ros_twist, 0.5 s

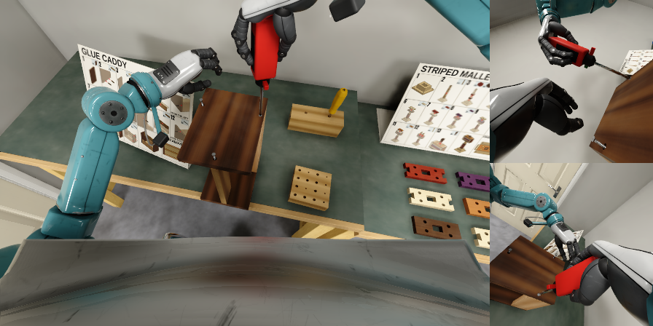R 431 -28 1230, 2 2 -100, 43 90 3, 31, tips -9 24 119, 18 65 123, 6 75 126. L 492 78 1145, 63 -42 -65, -32 62 -72, 21, tips 15 -29 124, 21 -64 126, 4 -65 125. Base. Head 0 62. Camera 93 1 1479, 47 0 -88, 0 -100 0

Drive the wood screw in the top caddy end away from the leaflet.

right_twist: {linear: {x: 0.000, y: 0.000, z: 0.000}, angular: {x: 0.00, y: 0.00, z: 0.00}}
right_gripper: {position: 0.017}
right_thumb: {thumb_x: 0.000, thumb_y: 0.000, thumb_z: 0.000}
right_index: {index_x: 0.000, index_y: 0.000, index_z: 0.000}
right_middle: {middle_x: 0.000, middle_y: 0.000, middle_z: 0.000}
left_twist: {linear: {x: 0.000, y: 0.000, z: 0.000}, angular: {x: 0.00, y: 0.00, z: 0.00}}
left_gripper: {position: 0.021}
left_thumb: {thumb_x: 0.000, thumb_y: 0.000, thumb_z: 0.000}
left_index: {index_x: 0.000, index_y: 0.000, index_z: 0.000}
left_middle: {middle_x: 0.000, middle_y: 0.000, middle_z: 0.000}
cmd_vel: {linear: {x: 0.000, y: 0.000}, angular: {z: 0.000}}
head: {pan: 0.00, tilt: 0.00}
